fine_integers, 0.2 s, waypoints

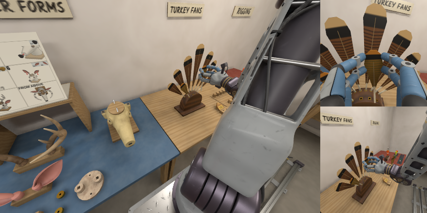R 690 -413 326, 99 -10 -2, -10 -98 17, 34, tips 19 -25 146, 18 25 146, -18 25 146, -18 -25 146. Base. Camera 276 147 590, 65 -38 -65, -51 -86 0
69005,-41279,32588,21120,737,20590,3361,1881,-2494,14613,1842,2467,14646,-1842,2508,14618,-1842,-2529,14635,0,0,0

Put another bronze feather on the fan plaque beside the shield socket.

71007,-36121,32331,21397,1732,20802,1908,1871,-1928,14458,1842,1506,14411,-1842,1598,14391,-1842,-1547,14381,0,-44,0
